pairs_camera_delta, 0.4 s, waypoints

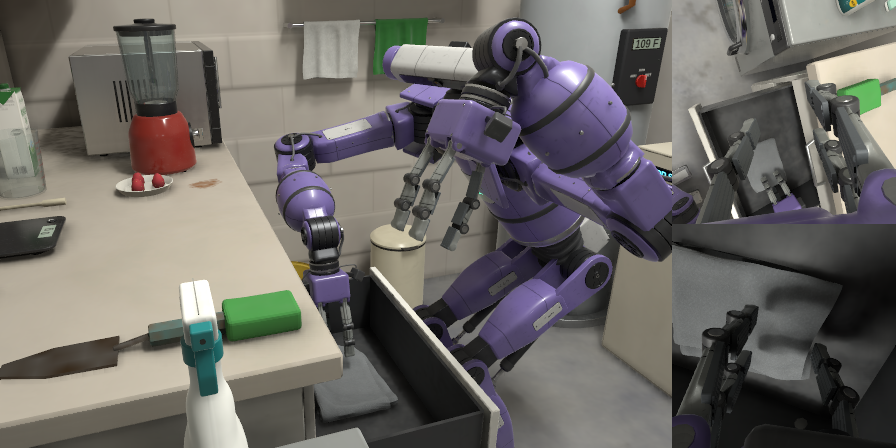R -9 262 1191, 9 98 19, -29 -15 94, 66. L 128 5 725, -37 93 9, -87 -31 -39, 56. Camera 1327, -2 -93 -38

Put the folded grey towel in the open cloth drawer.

R: position x=+2 y=-33 z=-21 rotation rx=-0.5 ry=-0.5 rz=-0.3 grip=+10 | L: position x=+0 y=+0 z=+0
